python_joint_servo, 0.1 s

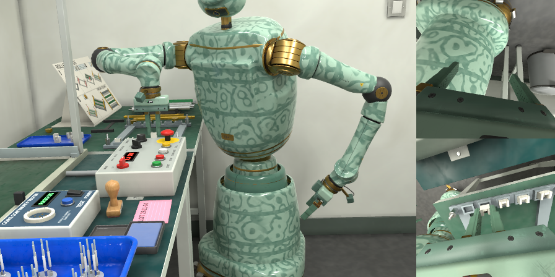R joints 108 32 -95 123 121 -103 84, 428 -96 814, 0 0 -100, 64 -77 0, 19. L joints -48 43 -19 96 141 -21 30, 28 258 485, 23 -59 -77, 93 37 -1, 110. Torso joints 167. Base. Camera 1360 1049 1165, -70 -67 -25, -68 73 -4
right.servo_j([1.891, 0.564, -1.665, 2.155, 2.105, -1.803, 1.462])
right.gripper.move(0.019)
left.servo_j([-0.844, 0.757, -0.327, 1.675, 2.462, -0.372, 0.530])
left.gripper.move(0.110)
torso.move(0.167)
base.move(0.000, 0.000, 0.000)

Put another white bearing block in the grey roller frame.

right.servo_j([1.877, 0.562, -1.669, 2.154, 2.087, -1.799, 1.462])
right.gripper.move(0.010)
